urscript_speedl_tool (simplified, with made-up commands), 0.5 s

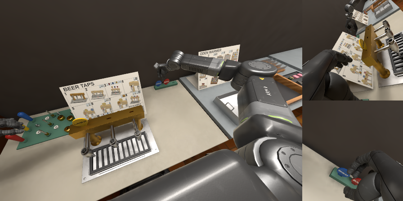R 79 451 592, -2 100 5, -34 -5 94, 26, tips 15 26 124, 24 67 125, 6 67 125, -10 40 66, -21 39 59. L -491 352 108, 26 94 22, -72 34 -61, 96, tips 15 12 123, 21 -106 124, 4 -106 125, -13 -107 122, -28 -104 102. Base. Head -20 49. Camera 625, 1 77 64, 100 -1 0

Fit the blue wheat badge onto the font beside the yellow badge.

right: speedl(in_tool([-0.029, 0.115, 0.117, 0.00, 0.00, 0.00]), a=5)
right: rq_move(186)
right: set_thumb([0.000, 0.000, 0.000])
right: set_index([0.000, 0.000, 0.000])
right: set_middle([0.000, 0.000, 0.000])
right: set_ring([0.000, 0.000, 0.000])
right: set_little([0.000, 0.000, 0.000])
left: speedl(in_tool([-0.001, 0.000, 0.001, 0.00, 0.00, 0.00]), a=5)
left: rq_move(0)
left: set_thumb([0.000, 0.000, 0.000])
left: set_index([0.000, 0.000, 0.000])
left: set_middle([0.000, 0.000, 0.000])
left: set_ring([0.000, 0.000, 0.000])
left: set_little([0.000, 0.000, 0.000])
set_base([0.000, 0.000, 0.000])
set_head([0.00, 0.00])
